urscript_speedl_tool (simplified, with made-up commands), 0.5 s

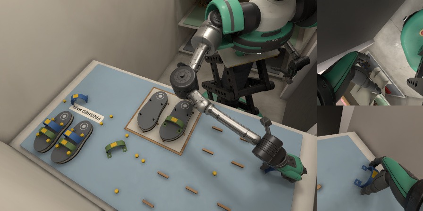R 347 723 207, -1 100 0, 99 1 -16, 83, tips 15 -1 126, 23 97 126, 6 98 125, -10 40 65, -21 39 58. L 663 943 872, -37 61 70, -82 -57 6, 96, tips 15 12 123, 21 -106 124, 4 -106 125, -13 -107 122, -28 -104 102. Base. Camera 1596, -8 81 58, 99 10 0

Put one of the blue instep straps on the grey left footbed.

right: speedl(in_tool([-0.003, -0.002, -0.001, 0.00, 0.00, 0.00]), a=5)
right: rq_move(76)
right: set_thumb([0.000, 0.001, -0.002])
right: set_index([0.000, -0.006, 0.000])
right: set_middle([0.000, -0.011, 0.000])
right: set_ring([0.000, 0.000, 0.001])
right: set_little([0.001, 0.000, 0.002])
left: speedl(in_tool([0.000, 0.000, 0.000, 0.00, 0.00, 0.00]), a=5)
left: rq_move(0)
left: set_thumb([0.000, 0.000, 0.000])
left: set_index([0.000, 0.000, 0.000])
left: set_middle([0.000, 0.000, 0.000])
left: set_ring([0.000, 0.000, 0.000])
left: set_little([0.000, 0.000, 0.000])
set_base([0.000, 0.000, 0.000])
